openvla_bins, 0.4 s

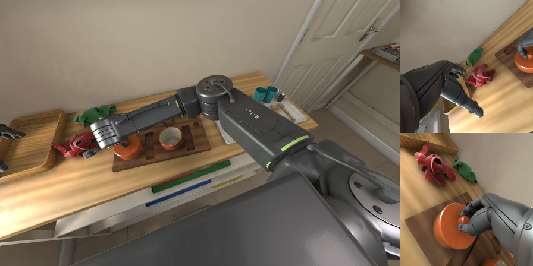R -303 40 534, -1 57 82, -58 -68 46, 13, tips 12 24 104, 20 49 105, 5 51 105, -9 36 47, -18 35 43. L -476 42 335, 0 57 82, 34 77 -54, 81, tips 13 10 103, 18 -89 104, 3 -90 105, -11 -90 102, -24 -88 86. Base. Head -20 55. Camera 1411, 0 -57 -82

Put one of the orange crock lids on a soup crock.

129 128 129 128 128 128 38 126 108 135 130 138 132 128 139 133 128 128 128 128 128 128 128 128 128 128 128 128 255 128 128 128 128 128 128 128 128 128 128 128 128 128 128 128 128 128 128 128 128
